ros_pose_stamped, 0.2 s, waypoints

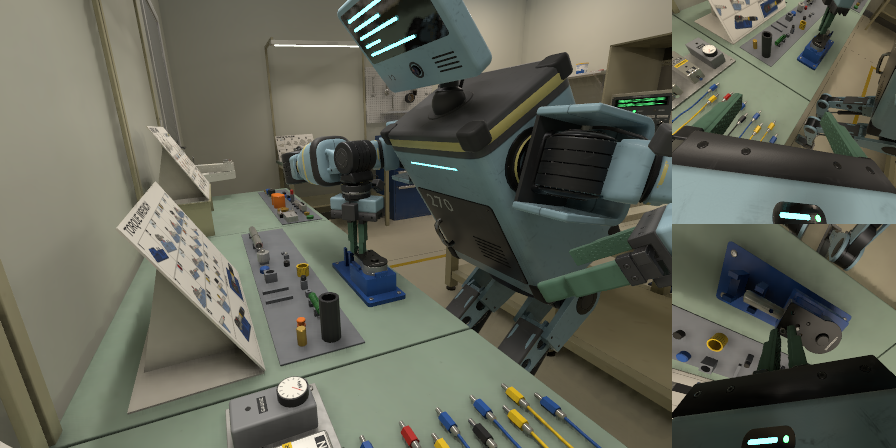R 345 -41 87, 0 -1 -100, -67 75 -1, 11. L 274 405 195, 34 -75 -58, -91 -41 0, 110. Base. Camera 631 651 368, -31 -91 -28, -94 34 -6
right_pose: {position: {x: 0.3453, y: -0.0407, z: 0.0867}, orientation: {x: 0.356, y: -0.934, z: 0.004, w: 0.001}}
right_gripper: {position: 0.0109}
left_pose: {position: {x: 0.2742, y: 0.4055, z: 0.1951}, orientation: {x: 0.744, y: -0.484, z: 0.388, w: 0.249}}
left_gripper: {position: 0.1100}
base: {forward: 0.0000, left: 0.0000, turn_left: 0.000}

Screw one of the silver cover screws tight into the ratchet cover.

right_pose: {position: {x: 0.3454, y: -0.0414, z: 0.0847}, orientation: {x: 0.350, y: -0.937, z: 0.005, w: 0.001}}
left_pose: {position: {x: 0.2741, y: 0.4057, z: 0.1950}, orientation: {x: 0.748, y: -0.481, z: 0.385, w: 0.248}}
base: {forward: 0.0001, left: -0.0004, turn_left: 0.000}
